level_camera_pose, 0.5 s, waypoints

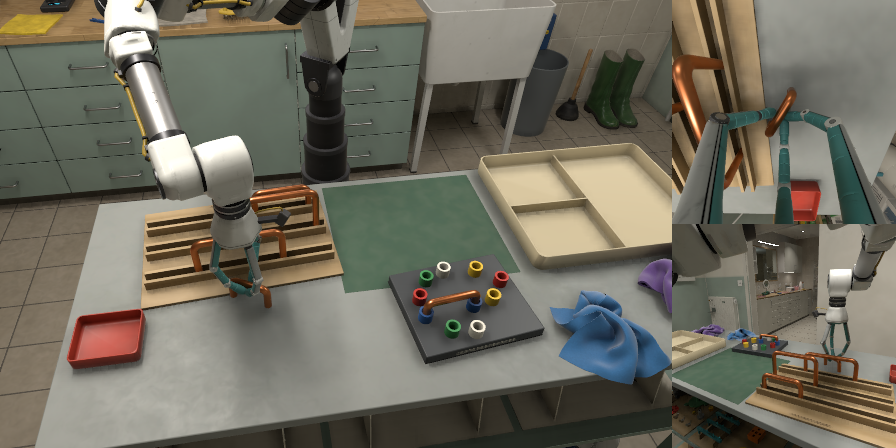R -163 756 619, 0 100 0, -33 0 -94, 10, tips 0 -21 200, 6 4 200, -5 4 200. Base. Camera 814, 1 69 73, 100 -1 0
R459689405500600500467500406010t500500500i500500500m500500500 B500500500

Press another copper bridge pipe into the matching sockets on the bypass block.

R459681405500600500467500406000t500510497i491495496m508495496
